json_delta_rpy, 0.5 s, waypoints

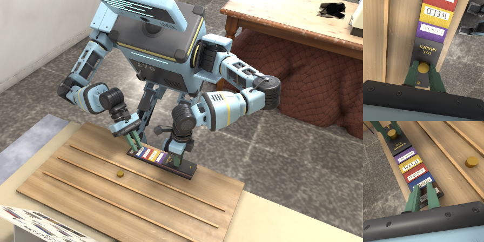R 501 110 790, 23 64 -73, 94 -35 -1, 16. L 507 286 810, 0 0 -100, -100 0 0, 24. Camera 1271 534 1723, -71 -23 -67, -38 92 8

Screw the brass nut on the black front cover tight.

{"right": {"position": {"x": 0.1, "y": -0.2, "z": -6.7}, "rotation": {"roll": -0.8, "pitch": 0.3, "yaw": -0.1}}, "left": {"position": {"x": 0.8, "y": 0.5, "z": -1.1}, "rotation": {"roll": 0.0, "pitch": -0.5, "yaw": -61.1}, "grip": 0.00}}
